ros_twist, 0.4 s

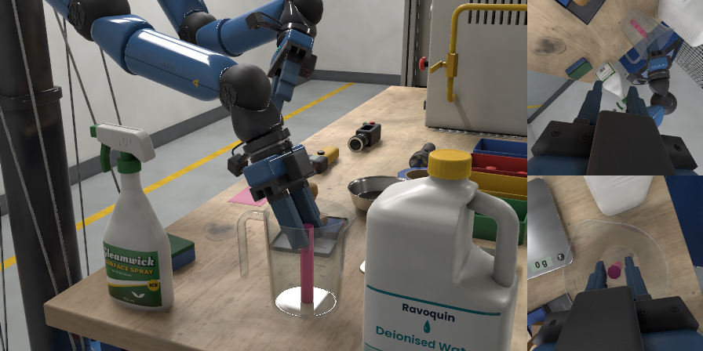R 789 -351 111, 46 -8 -88, -17 -99 0, 31. L 634 -119 246, 12 -76 -64, 62 -45 64, 39. Camera 1124 -1119 490, -44 84 -33, 89 46 -2

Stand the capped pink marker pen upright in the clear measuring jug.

right_twist: {linear: {x: -0.020, y: 0.002, z: 0.106}, angular: {x: 0.00, y: 0.00, z: 0.00}}
right_gripper: {position: 0.066}
left_twist: {linear: {x: 0.000, y: 0.000, z: 0.000}, angular: {x: 0.00, y: 0.00, z: 0.00}}
left_gripper: {position: 0.039}
